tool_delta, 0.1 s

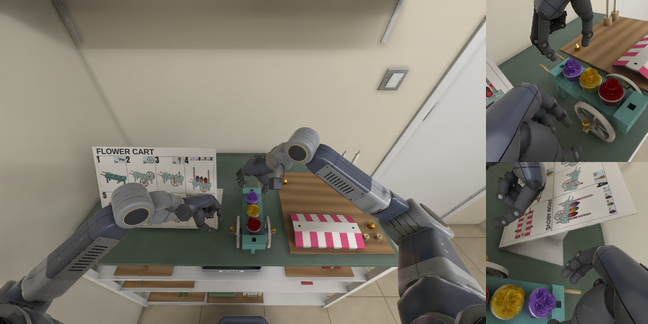R 35 438 371, 4 100 8, -90 0 43, 56, tips 15 11 124, 24 82 125, 6 82 125, -10 40 66, -21 40 59. L -81 469 256, 36 91 -18, -43 0 -90, 14, tips 15 -26 124, 15 -68 126, 7 -44 74, -10 -40 66, -22 -40 59. Base. Head 0 41. Camera 607, 0 66 75, 100 0 0

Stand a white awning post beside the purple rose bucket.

R494494497500500503489t500509500i500492500m500491500r500500500l500500500 L500500500500500500501t500500500i500500500m499500500r500500500l500500500 B500500500
